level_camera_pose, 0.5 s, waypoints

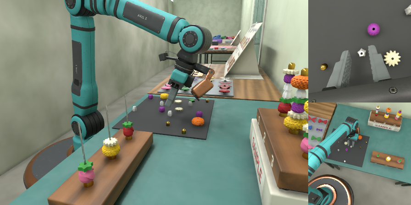R 47 241 716, -36 93 11, 30 0 95, 29. Camera 301, -1 32 95, 100 4 0
R512560429464593511530500595029

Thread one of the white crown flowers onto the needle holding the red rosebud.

R512568429464593511530500595029
